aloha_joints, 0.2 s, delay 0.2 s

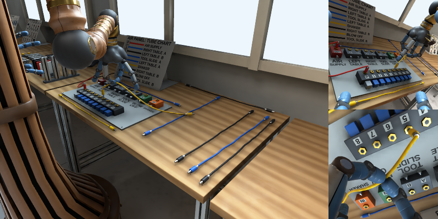R joints -70 -24 28 123 11 -101 25, 338 -98 135, 0 0 -100, 93 36 0, 0, tips 0 -9 165, 124 0 174, 0 9 165, -115 0 177. L joints 13 -56 33 98 126 -90 34, 122 297 244, 84 -55 2, -19 -26 95, 195, tips 0 110 179, 110 0 179, 0 -109 179, -109 0 179. Torso joints 622. Camera -220 -1006 505, 63 64 -44, 72 -70 0
[0.227, -0.973, 0.576, 1.708, 2.197, -1.567, 0.585, 1.00, 0.000, 0.110, 0.179, 0.110, 0.000, 0.179, 0.000, -0.109, 0.179, -0.109, 0.000, 0.179, -1.217, -0.427, 0.489, 2.150, 0.197, -1.762, 0.434, 0.00, 0.000, -0.009, 0.165, 0.124, 0.000, 0.174, 0.000, 0.009, 0.165, -0.115, 0.000, 0.177, 0.622]

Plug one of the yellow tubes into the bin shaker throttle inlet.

[0.227, -0.973, 0.575, 1.708, 2.197, -1.567, 0.585, 1.00, 0.000, 0.110, 0.179, 0.110, 0.000, 0.179, 0.000, -0.110, 0.179, -0.110, 0.000, 0.179, -1.217, -0.428, 0.488, 2.146, 0.197, -1.758, 0.433, 0.00, 0.000, 0.000, 0.157, 0.126, 0.000, 0.173, 0.000, -0.003, 0.156, -0.115, 0.000, 0.177, 0.622]
